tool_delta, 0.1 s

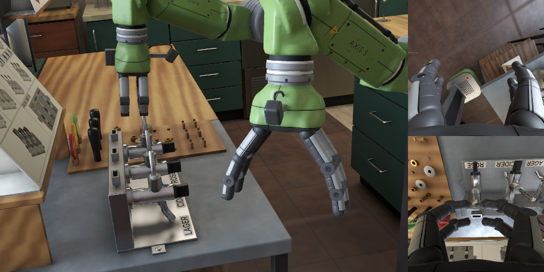R -170 337 966, -11 99 -2, 18 0 -98, 20, tips 18 -18 130, 18 18 131, -18 18 130, -18 -18 130. L 84 333 588, -8 98 -18, -92 0 39, 126, tips 18 74 147, 18 -74 147, -18 -74 147, -18 74 147. Base. Camera 501, -3 38 92, 100 7 0

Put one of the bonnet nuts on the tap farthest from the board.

R499500488500501500501t500500500i500500500m500499500r500501500 L500500500 B500500500
